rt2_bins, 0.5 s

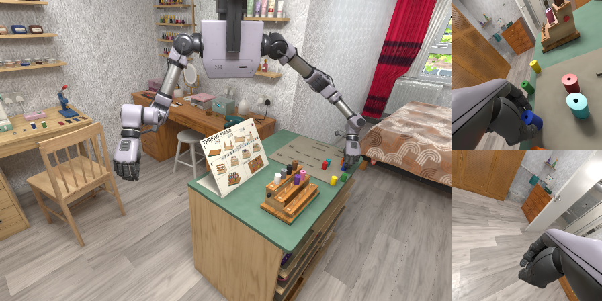R 530 -410 1007, 0 0 -100, 99 -14 0, 3, tips 15 37 125, 21 56 125, 5 55 125, -12 57 122, -30 57 109. L 218 659 789, 0 0 -100, -94 34 0, 25, tips 15 -27 124, 22 -67 125, 5 -67 125, -11 -40 66, -27 -37 59. Base. Camera 1251 -177 1510, -86 11 -49, 12 99 2

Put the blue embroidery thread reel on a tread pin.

0 128 128 128 128 128 128 244 128 128 128 128 128 128 128 128 128 128 128 128 128 128 128 128 128 160 128 128 128 238 128 121 127 127 132 127 128 131 127 128 128 123 128 128 125 128 128 128
